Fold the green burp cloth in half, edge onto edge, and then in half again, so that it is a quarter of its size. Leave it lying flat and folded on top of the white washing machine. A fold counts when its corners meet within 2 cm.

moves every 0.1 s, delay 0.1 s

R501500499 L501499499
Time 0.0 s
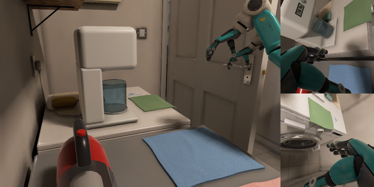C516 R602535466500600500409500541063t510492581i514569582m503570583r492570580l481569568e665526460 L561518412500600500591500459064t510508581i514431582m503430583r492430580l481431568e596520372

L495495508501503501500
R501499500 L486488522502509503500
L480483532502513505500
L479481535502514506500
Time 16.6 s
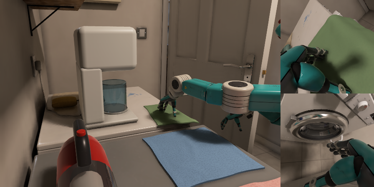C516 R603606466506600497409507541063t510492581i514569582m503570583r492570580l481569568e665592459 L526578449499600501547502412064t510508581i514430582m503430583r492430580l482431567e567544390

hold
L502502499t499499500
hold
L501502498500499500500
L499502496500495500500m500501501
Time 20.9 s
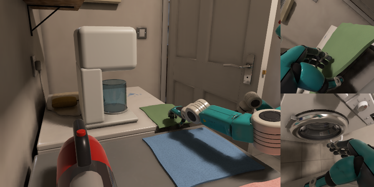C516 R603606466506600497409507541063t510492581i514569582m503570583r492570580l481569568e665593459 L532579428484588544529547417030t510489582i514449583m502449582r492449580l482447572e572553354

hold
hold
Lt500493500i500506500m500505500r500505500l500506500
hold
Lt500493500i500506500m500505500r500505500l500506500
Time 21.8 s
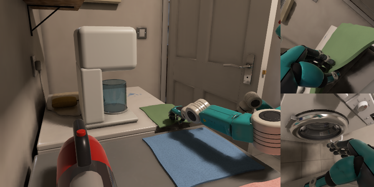C516 R603606466507600497409507541063t510492581i514569582m503570583r492570580l481569568e665593459 L532579429484588544529547417011t510479583i514459583m502458583r492457580l482457572e572553354

Lt500494499i500506499m500505500r500505500l500504500
Lt500494500i500507499m500505500r500505500l500505500
Lt500493500i500507499m500505500r500506500l500505500
Li500507498m500505500r500506500l500505500
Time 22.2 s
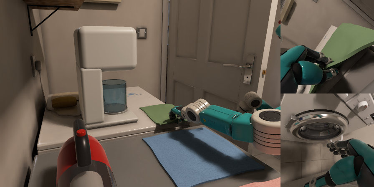C516 R603606466506600497409507541063t510492581i514569582m503570583r492570580l481569568e665593459 L532578429484588544529547417002t510475583i515464584m502463583r492464581l482464572e572553354

Lt500492498i499508497m500506499r500506500l500505500
Lt500493498i499504499m501507499r500506500l501505500
Lm501508499
Lt501487496i499507497m501504498
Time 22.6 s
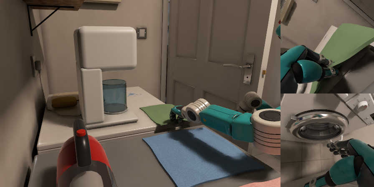C516 R603606466506600497409507541063t510492581i514569582m503570583r492570580l481569568e665593459 L532578429484588544529547417000t510475584i515465583m502465584r491470581l482469572e572553354

Lt502481494i499510496m501504497
Lt502479493i498512495m501505496
hold
Lm500507496
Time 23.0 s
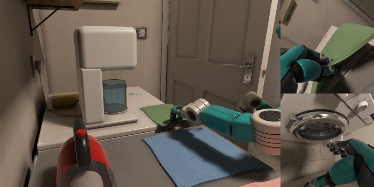C516 R603606466507600497409507541063t510492581i514569582m503570583r492570580l481569568e665593459 L532578428484588544529547417000t510473583i518466583m503464584r491472581l482470572e572553354

Lt502480492m500508496
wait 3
L503492497493500497500
L504483494485500495500
L504479492481500495500
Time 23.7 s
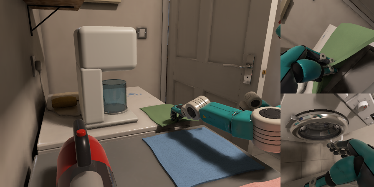C516 R603606466507600497409507541063t510492581i514569582m503570583r492570580l481569568e665593459 L533575427488593535531537412000t510472583i518466583m503464584r492472581l482470572e571549355

L505479491481500495500e494477509
L505480491481499496500
L504481492481499496500
L504482493481500496500
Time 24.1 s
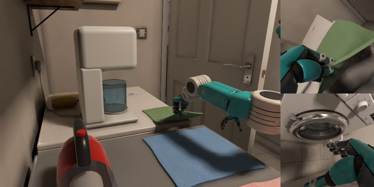C516 R603606466507600497409507541063t510492581i514569582m503570583r492570580l481569568e665592459 L534567423494600508533509406000t509472583i518467583m503464584r492472581l482470572e569540358

L504483493481500496500
L504484494481500496500
L504485495481500496500
L503486498481500495500
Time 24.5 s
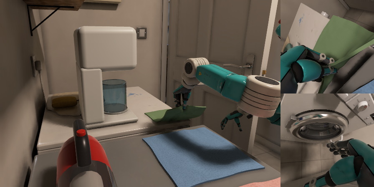C516 R603606466507600497409507541063t510492581i514569582m503570583r492570580l481569568e665592459 L535561420499599483533484407000t509472583i518467583m503464584r492472581l482470572e568535363

L501488502482500494500
L499491506485501495500
L498495510489500497500
L495498519496500499500
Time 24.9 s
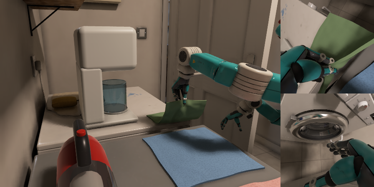C516 R603606466506600497409507541063t510492581i514569582m503570583r492570580l481569568e665592459 L535557421507591459530459414000t509472583i518467583m503464584r492472581l482470572e567528379

L493501526
L496501518501500501500
L500500506501500501500
hold
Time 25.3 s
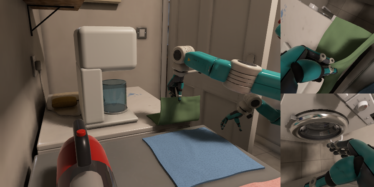C516 R603606466506600497409507541063t510492581i514569582m503570583r492570580l481569568e665592459 L532557429507591459530459414000t509472583i518467583m503464584r492472581l482470572e568528389

L501500498
hold
hold
hold
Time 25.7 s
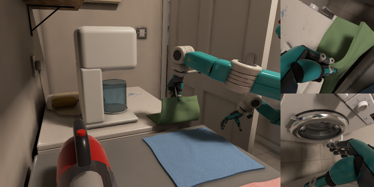C516 R603606466506600497409507541063t510492581i514569582m503570583r492570580l481569568e665592459 L532557429507591459530459414000t509472583i518467583m503464584r492472581l482470572e568528389

hold
hold
hold
hold
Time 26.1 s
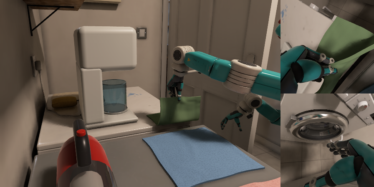C516 R603606466506600497409507541063t510492581i514569582m503570583r492570580l481569568e665592459 L532557429507591459530459414000t509472583i518467583m503464584r492472581l482470572e568528389

hold
hold
hold
hold
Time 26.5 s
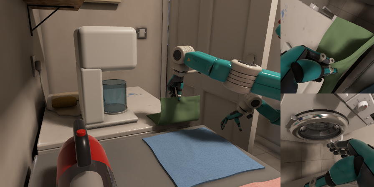C516 R603606466506600497409507541063t510492581i514569582m503570583r492570580l481569568e665592459 L532557429507591459530459414000t509472583i518467583m503464584r492472581l482470572e568528389

hold
hold
hold
hold
